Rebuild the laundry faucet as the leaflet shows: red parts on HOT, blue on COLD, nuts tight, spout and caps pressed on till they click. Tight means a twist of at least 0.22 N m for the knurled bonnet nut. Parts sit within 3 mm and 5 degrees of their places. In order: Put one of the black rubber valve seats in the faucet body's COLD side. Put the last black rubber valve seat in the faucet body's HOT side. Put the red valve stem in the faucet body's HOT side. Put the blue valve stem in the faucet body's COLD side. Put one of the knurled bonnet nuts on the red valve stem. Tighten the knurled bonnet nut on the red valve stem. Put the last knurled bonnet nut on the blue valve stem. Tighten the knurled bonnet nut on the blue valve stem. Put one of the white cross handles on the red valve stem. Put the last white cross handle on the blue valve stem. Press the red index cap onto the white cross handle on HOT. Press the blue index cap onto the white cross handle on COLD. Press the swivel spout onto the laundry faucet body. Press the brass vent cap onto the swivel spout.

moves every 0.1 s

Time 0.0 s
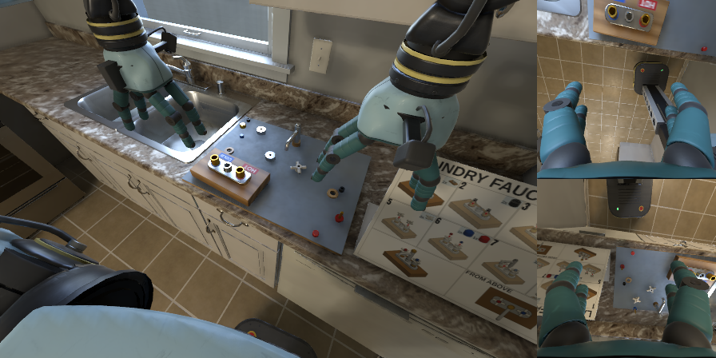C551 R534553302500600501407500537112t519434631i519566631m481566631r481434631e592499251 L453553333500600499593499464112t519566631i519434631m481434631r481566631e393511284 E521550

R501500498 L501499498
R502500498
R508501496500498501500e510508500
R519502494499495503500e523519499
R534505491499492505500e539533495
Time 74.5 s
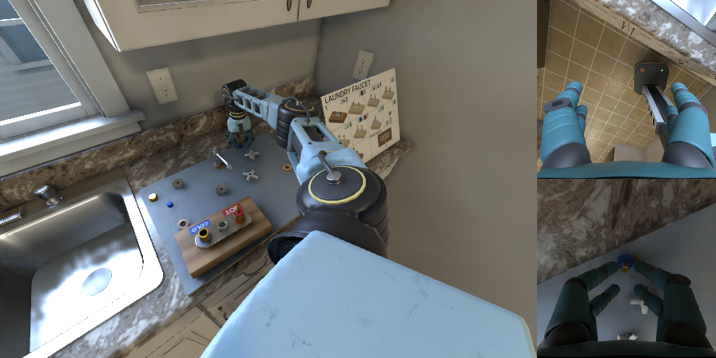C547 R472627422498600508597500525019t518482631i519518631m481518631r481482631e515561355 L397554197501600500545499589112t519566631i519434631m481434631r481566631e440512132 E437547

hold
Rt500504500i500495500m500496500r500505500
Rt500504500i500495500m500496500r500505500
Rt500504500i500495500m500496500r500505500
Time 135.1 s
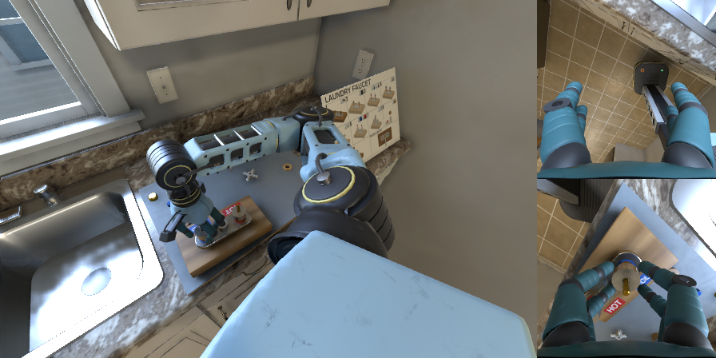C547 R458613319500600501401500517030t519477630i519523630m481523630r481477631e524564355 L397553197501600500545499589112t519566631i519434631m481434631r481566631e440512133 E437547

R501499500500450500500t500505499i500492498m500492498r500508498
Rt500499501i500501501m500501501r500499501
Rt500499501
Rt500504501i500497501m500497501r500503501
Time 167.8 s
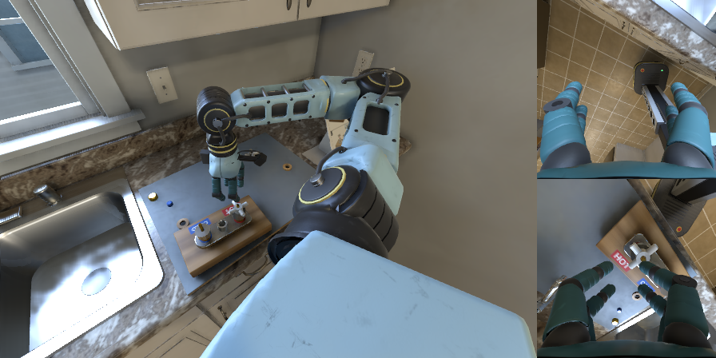C547 R474599341499600500493500400033t519475631i519524631m481524631r481476631e551543351 L397553197501600500545499589112t519566631i519434631m481434631r481566631e439512133 E437547

R507511584501458500500
R508518589501456500500
R510523590501456500500
R510527589502457500500
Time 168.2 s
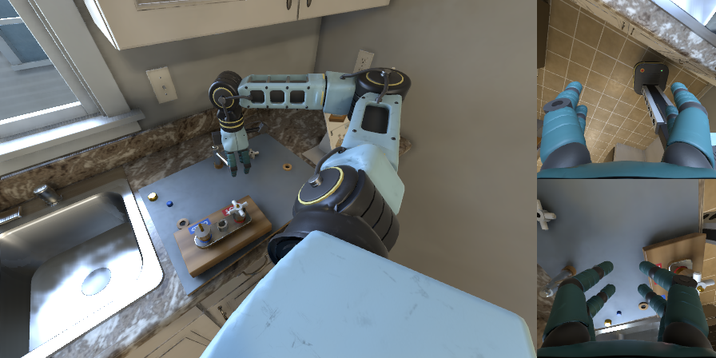C547 R476603367499600498538498407033t519475631i519524631m481524631r481476631e551543350 L397553197501600500545499589112t519566631i519434631m481434631r481566631e439512133 E437547

R510532587502458500500
R510537584502459500500
R508539578502462500500
R507538568503466500500
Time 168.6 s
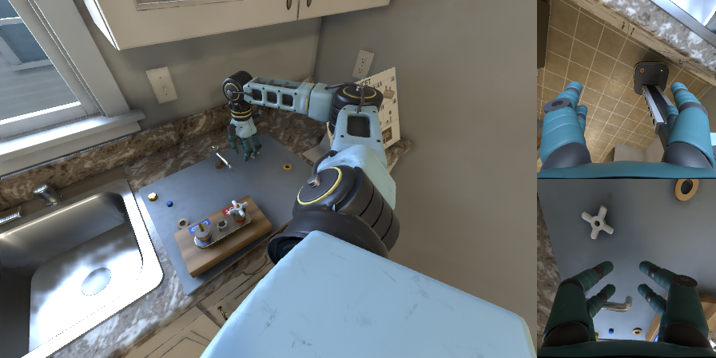C547 R479613394499600497574499433033t519475631i519524631m481524631r481476631e543553354 L397553197501600500545499589112t519566631i519434631m481434631r481566631e439512133 E437547

R505535549503475500500
R503530530503485500500
R502521514
R501511506502497499500
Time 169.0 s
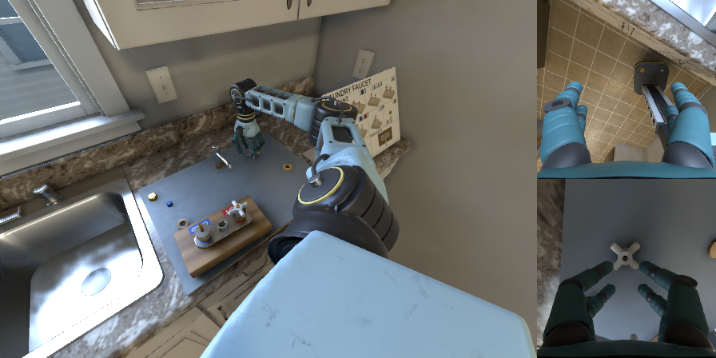C547 R480623407499600498587500450033t519475631i519524631m481524631r481476631e535560354 L397553197501600500545499589112t519566631i519434631m481434631r481566631e440512132 E437547

hold
hold
hold
R501500499
hold
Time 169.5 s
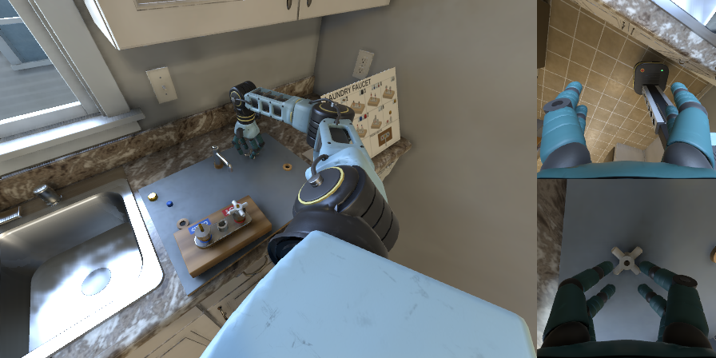C547 R480625408500600499587499451033t519475631i519524631m481524631r481476631e534561355 L397553197501600500545499589112t519566631i519434631m481434631r481566631e440512132 E437547

hold
hold
Re499496501
R500499499e500490501
Re499487502
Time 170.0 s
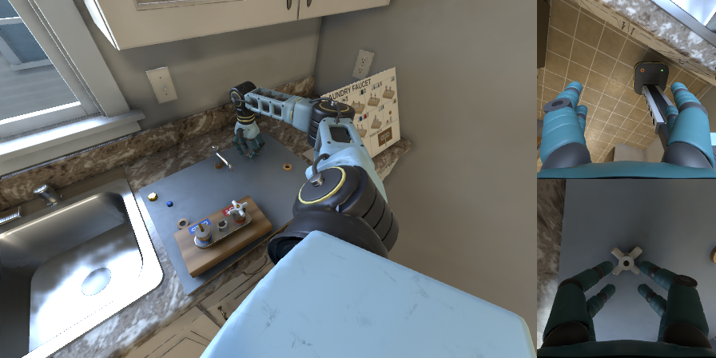C547 R480625408500600499587499451033t519475631i519524631m481524631r481476631e534560355 L397553197501600500545499589112t519566631i519434631m481434631r481566631e440512133 E437547

hold
Re498489502
Re498489502
Re498487502
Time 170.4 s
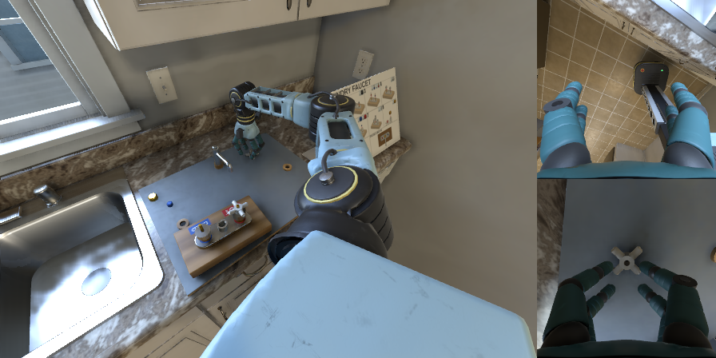C547 R480625408500600499587499451033t519475631i519524631m481524631r481476631e534557355 L397553197501600500545499589112t519566631i519434631m481434631r481566631e439512132 E437547

hold
hold
hold
hold
